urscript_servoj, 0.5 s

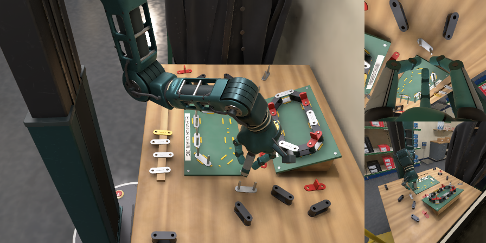R joints 37 2 110 22 -84 143, 375 -180 88, -7 0 -100, -100 -5 7, 22, tips 0 -19 152, 17 10 152, -17 10 152. Torso joints 811. Base. Camera 177 -681 752, 4 71 -70, 100 -5 1
servoj([0.6510, 0.0373, 1.9256, 0.3925, -1.4658, 2.5010])
rq_move(217)
set_thumb([0.000, -0.019, 0.152])
set_index([0.017, 0.010, 0.152])
set_middle([-0.017, 0.010, 0.152])
set_torso([0.811])
set_base([0.000, 0.000, 0.0000])

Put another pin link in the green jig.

servoj([0.6507, 0.1282, 1.8060, 0.3977, -1.4423, 2.4826])
rq_move(216)
set_index([0.018, 0.010, 0.152])
set_middle([-0.018, 0.010, 0.152])
set_base([0.000, 0.000, 0.0003])
